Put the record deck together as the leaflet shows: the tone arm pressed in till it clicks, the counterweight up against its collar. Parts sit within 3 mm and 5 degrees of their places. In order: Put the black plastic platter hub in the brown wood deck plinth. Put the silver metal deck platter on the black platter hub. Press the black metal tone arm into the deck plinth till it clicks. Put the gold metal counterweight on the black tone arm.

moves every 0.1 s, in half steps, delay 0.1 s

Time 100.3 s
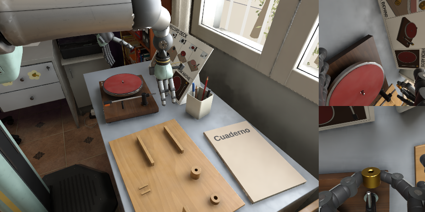C539 R505627431500600500533499406021t500479644i523578645m500518646r477579645e490525364 L448609492561579492578439490126t500575645i523426647m500426647r477426647e336528518

R498498504
hold
hold
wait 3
R498498494
hold
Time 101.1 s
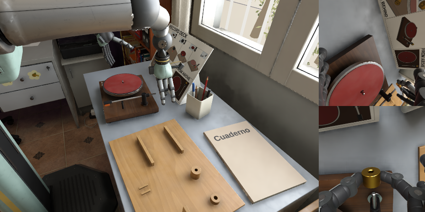C539 R504628433501600500533500406021t500479644i523578645m500518646r477579645e489526366 L449609492561579492578439490126t500575645i523426647m500426647r477426647e336528518

hold
R500496497
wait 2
R498498497
R496498495
R494498495m500463480r500499500
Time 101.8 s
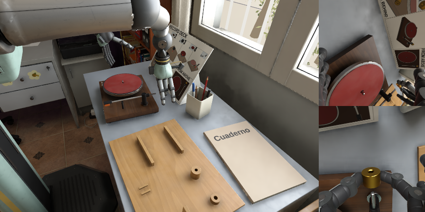C539 R504627432501600500533500406021t500479644i523578645m500518646r477579645e489526366 L449609492561579492578439490126t500575645i523426647m500426647r477426647e336528518

R492498496
R491498494
R488498494
R488498494
R489498496
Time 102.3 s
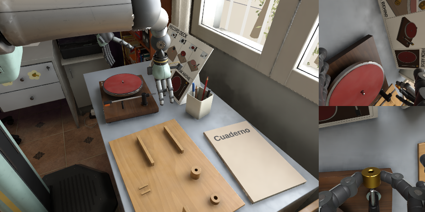C539 R502628431501600500533500406021t500479644i523578645m500518646r477578645e490526365 L449609492561579492578439490126t500575645i523426647m500426647r477426647e336528518

R490498493
R490498493
R490496493
R488496494
R491496494
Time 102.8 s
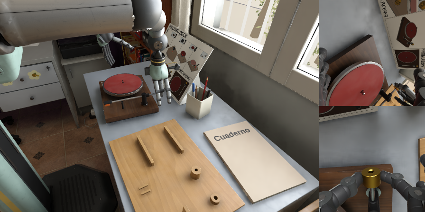C539 R500628431501600500533500406021t500479644i523578645m500518646r477578645e490526363 L449609492561579492578439490126t500575645i523426647m500426647r477426647e336528518

R494498495
R495498496
R495498496
hold
hold
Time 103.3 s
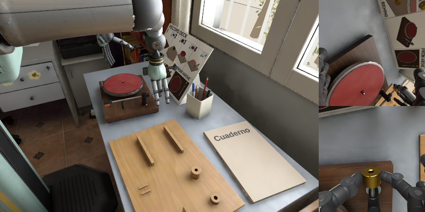C539 R498627430501600500533500406021t500479644i523578645m500518646r477578645e491526363 L449609492561579492578439490126t500575645i523426647m500426647r477426647e336528518

hold
hold
R498498497
R495498496
R494498495
R491498494
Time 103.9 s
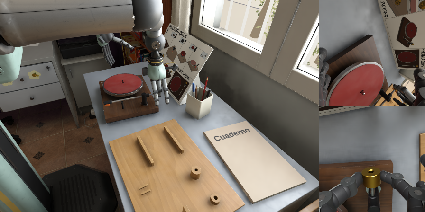C539 R498627430501600500533500406021t500479644i523578645m500518646r477578645e491526363 L449609492561579492578439490126t500575645i523426647m500426647r477426647e336528518

R491498494
R491498494
R488498494
R488498494
R489498496
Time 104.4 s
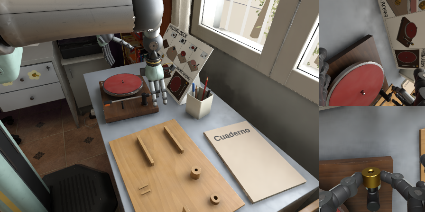C539 R495628429501600500533500406021t500479644i523578645m500518646r477578645e491526362 L449609492561579492578439490126t500575645i523426647m500426647r477426647e336528518

R491496494
R491496494
R492496496
R494498495
R496498495
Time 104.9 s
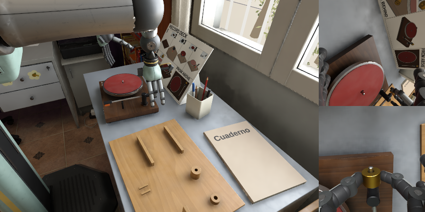C539 R493627428501600500533500406021t500479644i523578645m500518646r477578645e491526361 L449609492561579492578439490126t500575645i523426647m500426647r477426647e336528518

R496498495
hold
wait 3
R498498497
R496498498
hold
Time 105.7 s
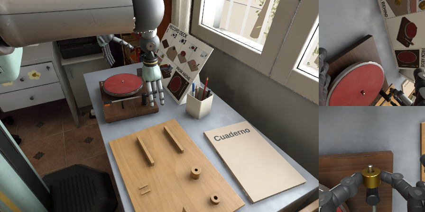C539 R492627428501600500533500406021t500479644i523578645m500518646r477578645e492526360 L449609492561579492578439490126t500575645i523426647m500426647r477426647e336528518

R496498498
hold
R498498497
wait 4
R498498497
R496498495
hold
R495496496
hold
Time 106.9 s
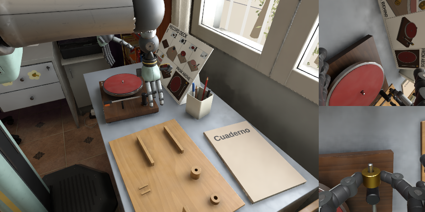C539 R492628428501600500533500406021t500479644i523578645m500518646r477578645e492526360 L449609492561579492578439490126t500575645i523426647m500426647r477426647e336528518

R495498496
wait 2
Rt500514495m500480492
Rt500501500m500499500
Rt500499500m500501500
hold
Rt500499499
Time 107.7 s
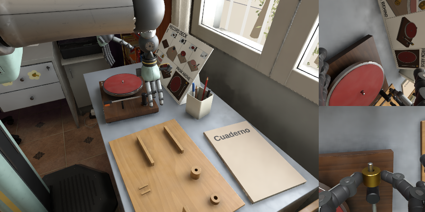C539 R492627428501600500533500406025t500478644i523578645m500520647r477578645e492526360 L449609492561579492578439490126t500575645i523426647m500426647r477426647e336528518

Rt500499500i500502499m500500499r500502499
Rt500495500i500503499m500505500r500503499
Rt500489500i500514493m500511500r500512493
Rt500486500i500517491m500514500r500514492
Rt500486500i500516490m500513500r500514492
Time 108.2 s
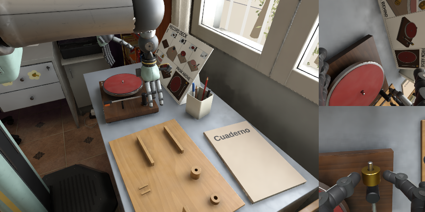C539 R491627428501600500533500406037t500471644i523585641m500527646r477584642e492526360 L449609492561579492578439490126t500575645i523426647m500426647r477426647e336528518

Rt500487500i500511492m500512500r500511493
Rt500492501r500510493
Ri500507494r500508494
Ri500504497
Ri500504496
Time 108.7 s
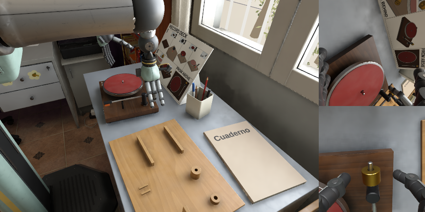C539 R491627428501600500533500406064t500458645i523598633m500540646r477600631e492526360 L449609492561579492578439490126t500575645i523426647m500426647r477426647e336528518

hold
Rr500502498
hold
hold
R500494497
R500490497
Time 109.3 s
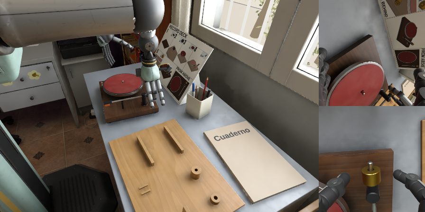C539 R491627428501600500533500406066t500457645i523602629m500541646r477601631e492526360 L449609492561579492578439490126t500575645i523426647m500426647r477426647e336528518

R500484497
R500478497
R499470498e496472505
R498466497e495458506
R496464498
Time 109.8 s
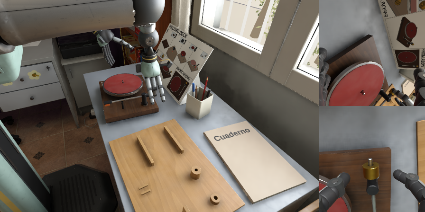C539 R492622428501600500533500406066t500457645i523602629m500541646r477601631e492522360 L449609491561579492578439490126t500575645i523426647m500426647r477426647e336528518

R498464497
R498470497
R500476497
R500484497
R498490497
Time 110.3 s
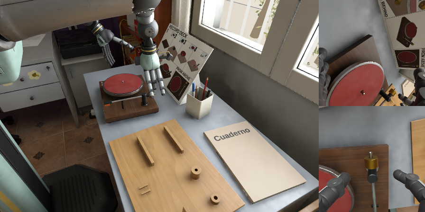C539 R491614428501600500533500406066t500457645i523602629m500541646r477601631e491515359 L449609491561579492578439490126t500575645i523426647m500426647r477426647e336528518

R498494497
hold
hold
R500496490t500499500m500502500 L496496498
R499492481t500495500m500506500e501484492 L493494500
R497486470t500492500m500509500e503472480 L488490501
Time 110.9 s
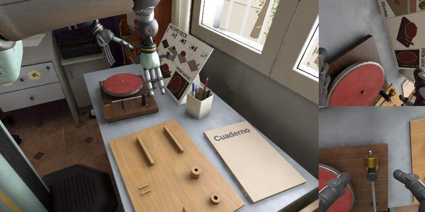C539 R491613427501600500533500406066t500457645i523602629m500541646r477601631e491514358 L448609492561579492578439490126t500575645i523426647m500426647r477426647e335528518

R497480460t500489500m500511500e506472468 L483486500
R498474444t500488500m500512500e510476453 L476482505
R499470431t500487500m500512500 L473478507
R498466424t500487500m500512500 L472476509
R497466425t500487499m500512500 L473476507
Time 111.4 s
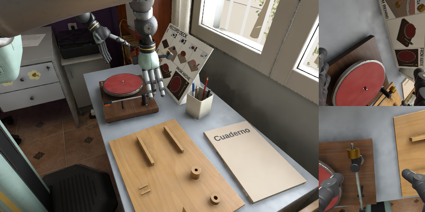C539 R491608415501600500533500406094t500444645i523602629m500556647r477601631e494507347 L443606493561579492578438490126t500575645i523426647m500426647r477426647e329527516

R496466428t500486499m500511500 L473478507
R495466429t500488500m500511500e495466436 L470480507
R498466430t500492500e488454440 L472478509
R497468432t500495500 L474478509
R496474441 L479482505
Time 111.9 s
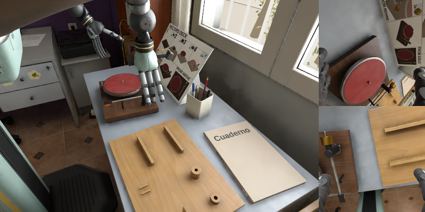C539 R490599396501600500533500406126t500426645i523602629m500573647r477601631e493498327 L436600496561579492578438490126t500575645i523426647m500426647r477426647e319528512

R497480452 L484486502
R499488468 L488490501
R499492481 L493492500
hold
hold
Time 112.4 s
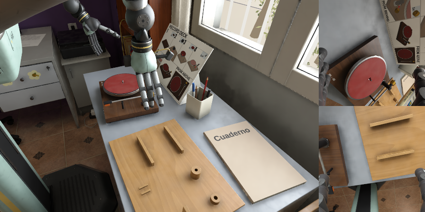C539 R490594385501600500533500406126t500424645i523602629m500574647r477601631e491496316 L432597497561579492578439490126t500575645i523426647m500426647r477426647e314528510

hold
hold
hold
L499498496
hold
hold
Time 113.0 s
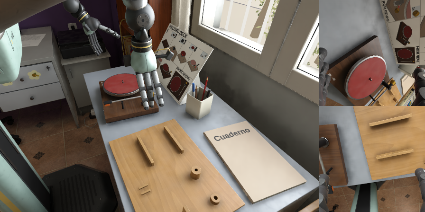C539 R489594385501600500533500406126t500424645i523602629m500574647r477601631e491496316 L432597497561579492578439490126t500575645i523426647m500426647r477426647e314528510

L500498497
hold
hold
hold
hold
hold
